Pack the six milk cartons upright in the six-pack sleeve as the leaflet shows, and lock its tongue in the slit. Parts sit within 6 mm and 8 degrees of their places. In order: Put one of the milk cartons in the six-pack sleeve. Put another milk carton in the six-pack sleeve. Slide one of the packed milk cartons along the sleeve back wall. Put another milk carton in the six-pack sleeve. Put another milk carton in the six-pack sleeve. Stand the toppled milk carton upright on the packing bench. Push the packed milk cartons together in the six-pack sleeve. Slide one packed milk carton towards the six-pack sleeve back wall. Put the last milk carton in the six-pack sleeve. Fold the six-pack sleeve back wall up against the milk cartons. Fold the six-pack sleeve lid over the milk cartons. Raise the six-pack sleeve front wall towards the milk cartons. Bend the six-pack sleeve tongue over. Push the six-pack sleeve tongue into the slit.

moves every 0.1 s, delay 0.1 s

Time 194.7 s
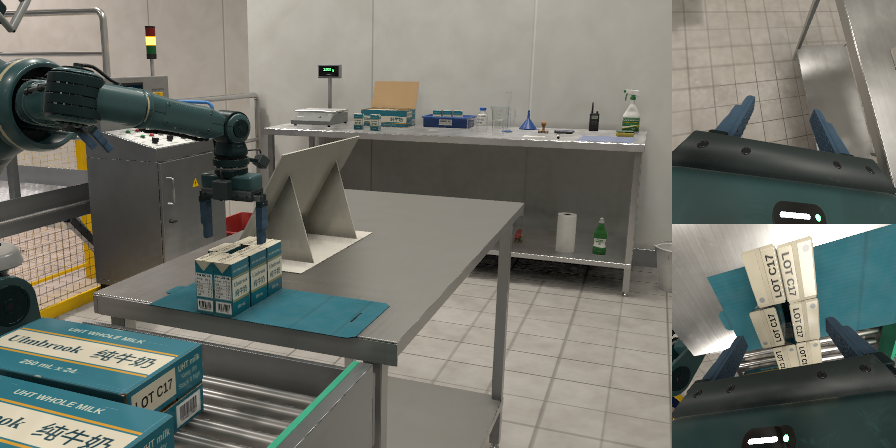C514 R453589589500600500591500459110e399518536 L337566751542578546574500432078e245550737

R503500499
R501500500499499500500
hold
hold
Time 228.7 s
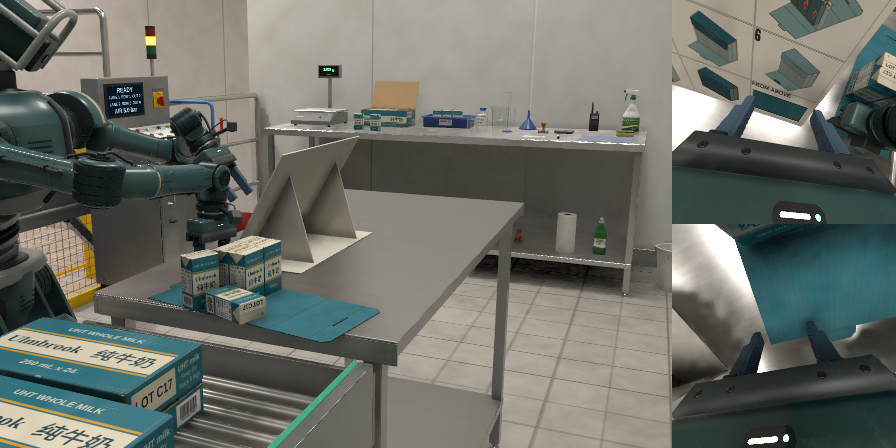C514 R434619624495600495446493416060e396557564 L447584669560578482471500404078e394569745

R497501497
R497501496
R496501496500499500500
R497501496
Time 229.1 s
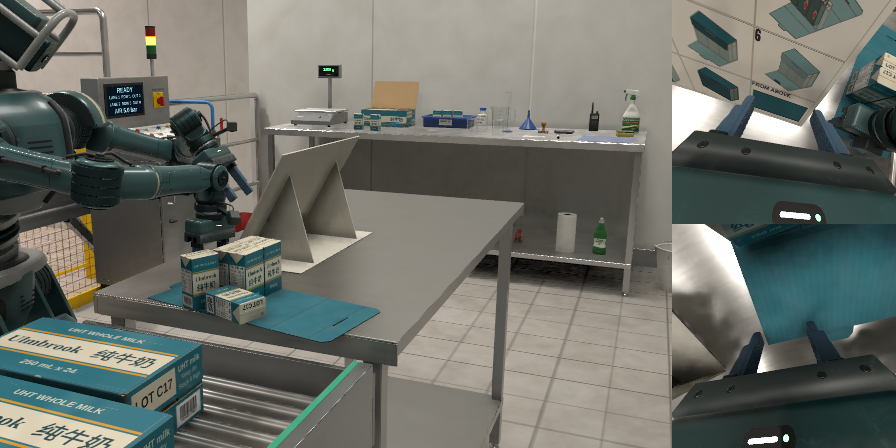C514 R433619623495600495445494416060e396557562 L447584669560578482471500404078e394569745

R497501497500498501500
R497501496
R497501496499498500500
R497501495499497500500
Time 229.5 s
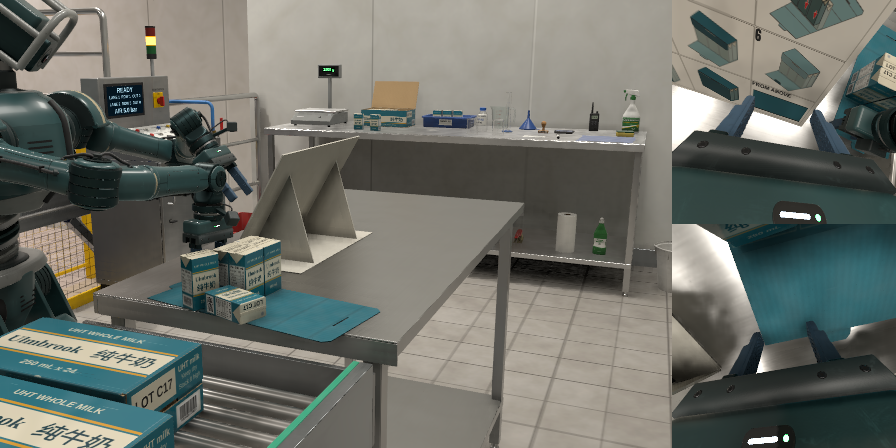C514 R432619622495600496447494415060e395557560 L447584669560578482471500404078e394569745

R497501495
R497501495499498501500
R497501495499497501500
R497501495499497501500
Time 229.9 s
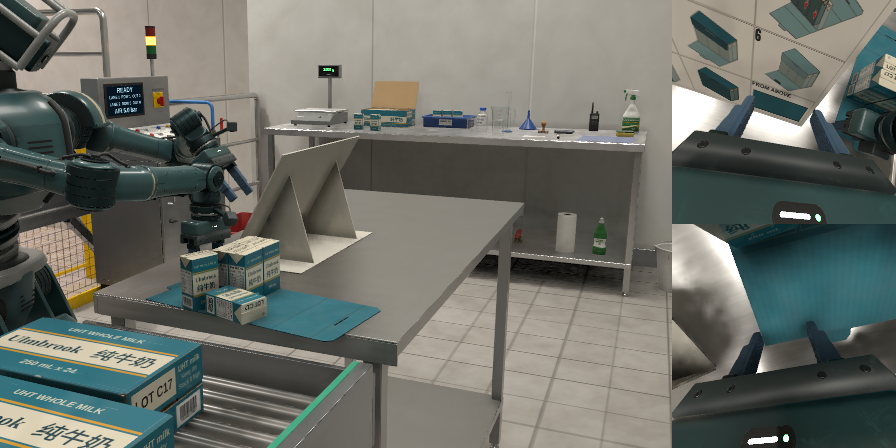C514 R432619621496600496450494414060e395557559 L447584669560578482471500404078e394569745

R497501495499498500500
R497501495499498500500
R498501495499497501500
R498501495499497501500
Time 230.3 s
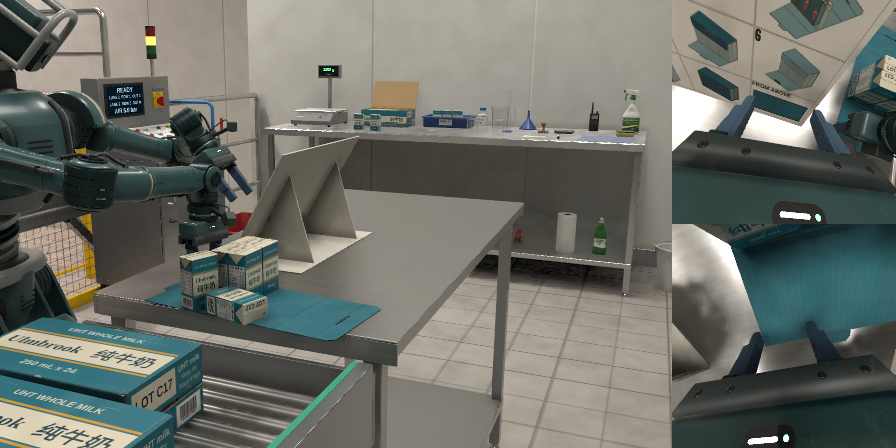C514 R431619620496600496453494412060e394557558 L447584669560578482471500404078e394569745

R498501495499498501500
R497501495499498500500
R497501495499498500500
R498501495499498501500
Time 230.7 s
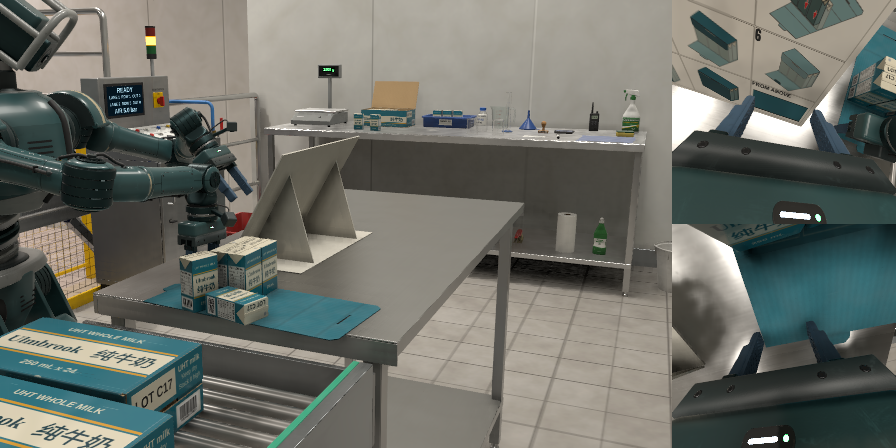C514 R430619619496600496456494410060e394556557 L447584669560578482471500404078e394569745

R498501495499498501500
hold
R499501496499499500500
hold
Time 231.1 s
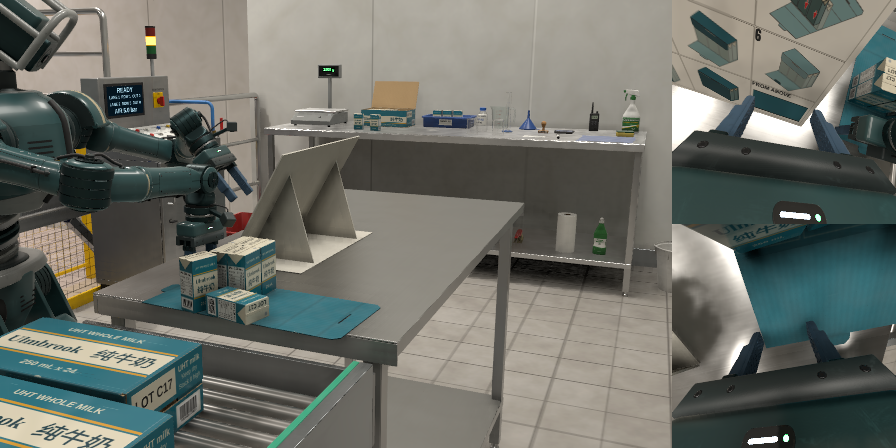C514 R430619618496600495458494409060e394556556 L447584669560578482471500404078e394569745

R499501497499499501500
hold
hold
R499496498
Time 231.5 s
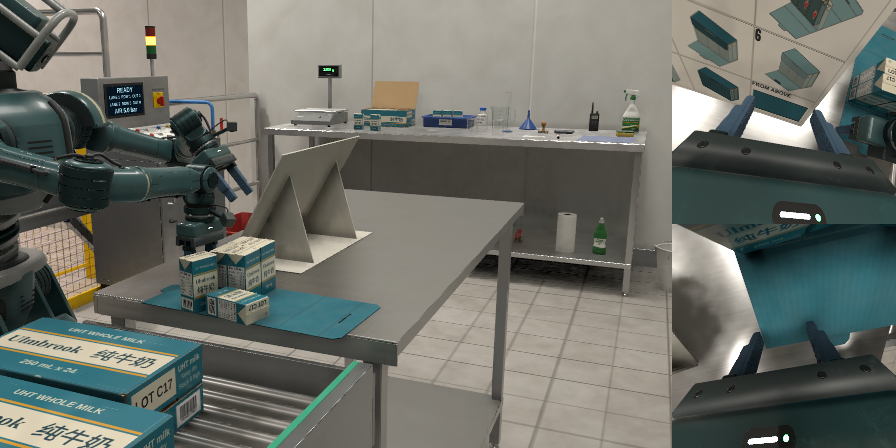C514 R430619617496600495459494409060e394556555 L447584669560578482471500404078e394569745

R499489498499500500504
R500480499
R501474501
R500468500
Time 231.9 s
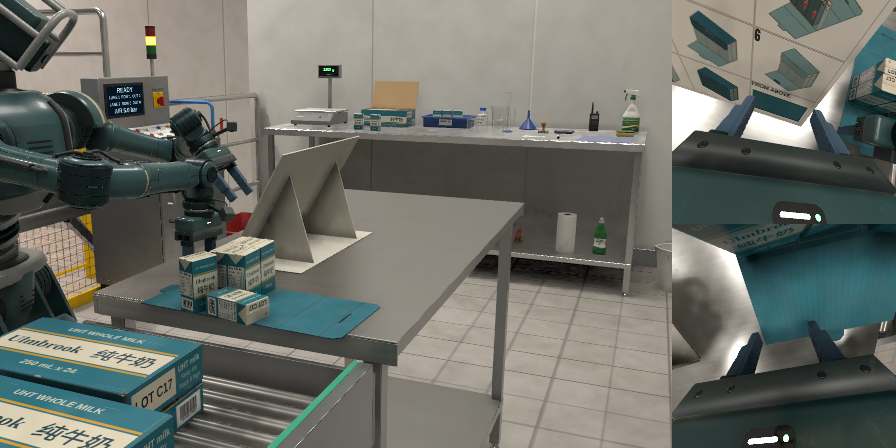C514 R429613617496600495459494409064e394553555 L447584669560578482471500404078e394569745

R499463499500499500507
R499457498
R499454497500500500505
R502458491500501500500
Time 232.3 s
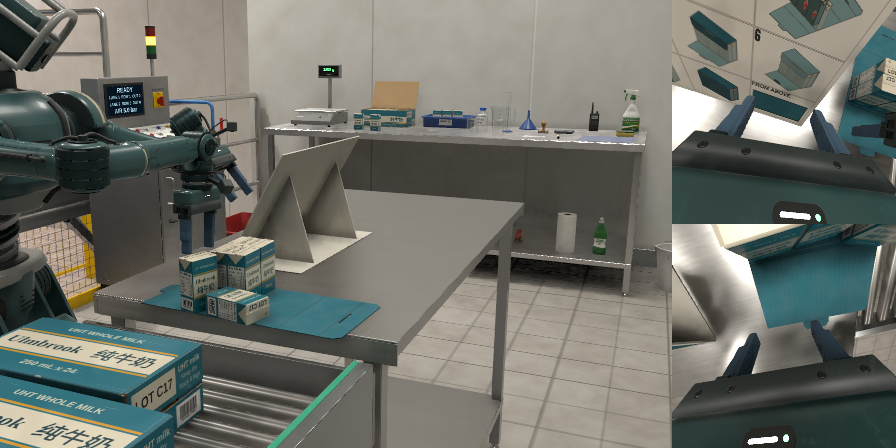C514 R429597616496600495460494409076e394544554 L447584669560578482471500404078e394569745

R507465484500502500503
R513479472501503500500
R518491463501504500504
R521498458501504500500
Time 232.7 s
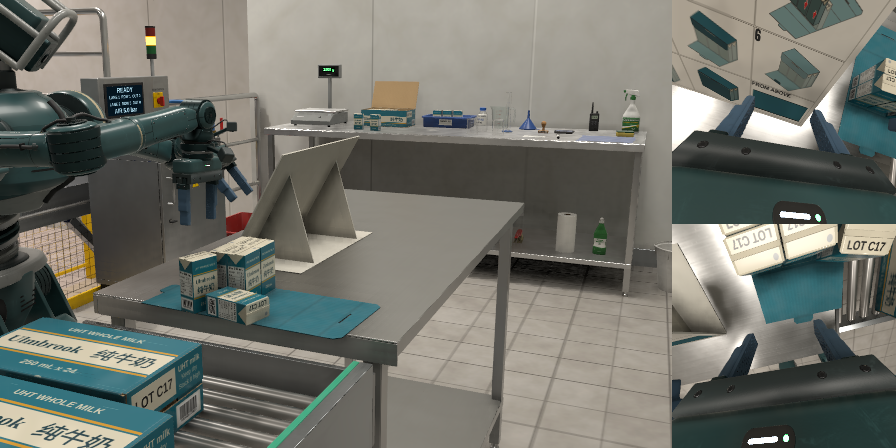C514 R433584608496600496456495410083e391540548 L447584669560578482471500404078e394569745

R523499456501505499503
R522500456501505499500
R522500456501505499504
R522500456501505499500
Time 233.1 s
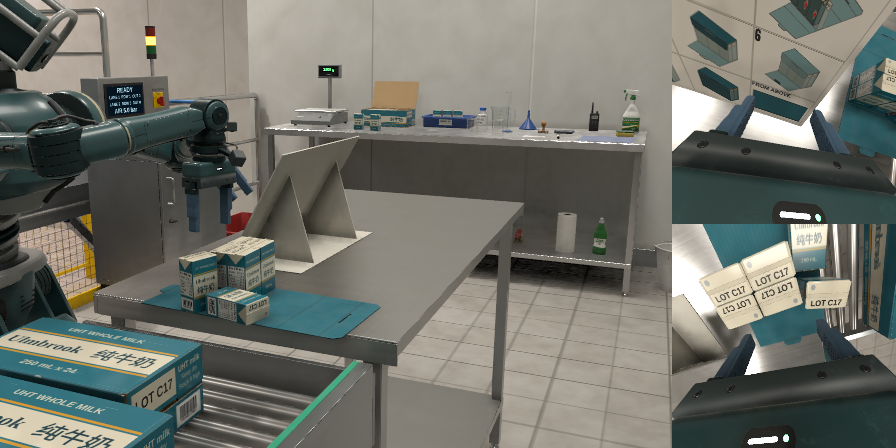C514 R442584589497600498450496413090e387540541 L447584669560578482471500404078e394569745

R522500455501505499503
R522501456500504499500
R521503458500504499500
R519508466500504499500
